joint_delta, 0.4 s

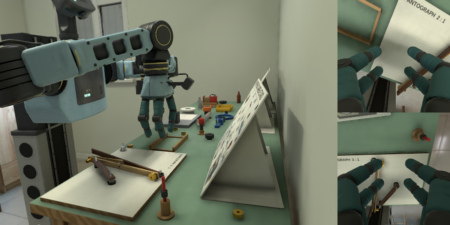R joints 92 60 -78 113 -84 103 -26, 431 -241 166, 0 0 -100, -19 -98 0, 34, tips 18 -25 131, 19 25 131, -19 25 131, -19 -25 131. L joints 89 20 -81 116 -85 100 20, 336 9 134, -2 3 -100, 25 -97 -3, 38, tips 19 28 130, 19 -26 130, -19 -26 130, -19 26 130. Torso joints 610. Base. Camera 585 -805 326, -22 96 -20, 98 21 -5

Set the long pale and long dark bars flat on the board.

R500500500500500500500501t500500500i500500501m500500500r500500500 L488346463426481489402501t500499501i500501501m500501501r500500501 B500500500
